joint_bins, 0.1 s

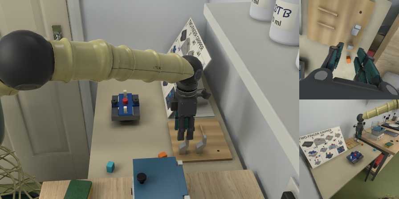R joints 130 31 35 88 -52 -66 35, 835 -268 64, 0 0 -100, -7 -100 0, 42. Torso joints 556. Camera 578 -1078 774, 14 81 -57, 98 -18 0

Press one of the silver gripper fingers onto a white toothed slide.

128 128 127 129 128 129 129 96 128
